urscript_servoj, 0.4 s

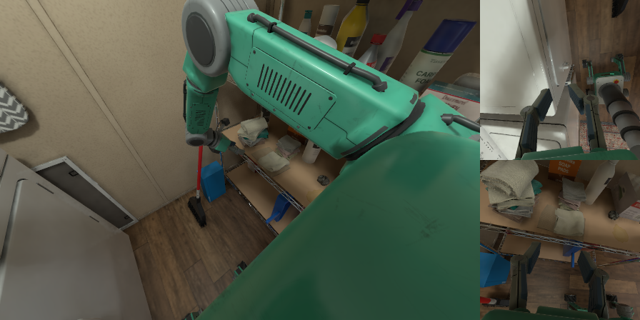R joints 111 -7 2 85 -55 -59 -36, 517 -382 806, -13 -73 -67, -99 10 9, 61. L joints 155 15 27 109 -40 -65 42, 450 253 1083, 1 21 -98, 0 -98 -21, 29. Torso joints 293. Base. Head -40 47. Camera 105 -51 1296, 52 -44 -73, -64 -77 0
servoj([1.9319, -0.1298, 0.0277, 1.4811, -0.9513, -1.0282, -0.6202]) # right
rq_move(121) # right
servoj([2.7107, 0.2616, 0.4669, 1.9040, -0.6919, -1.1289, 0.7267]) # left
rq_move(191) # left
set_torso([0.293])
set_base([0.000, 0.000, 0.0000])
set_head([-0.6971, 0.8187])

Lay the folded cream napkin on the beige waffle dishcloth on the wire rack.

halt
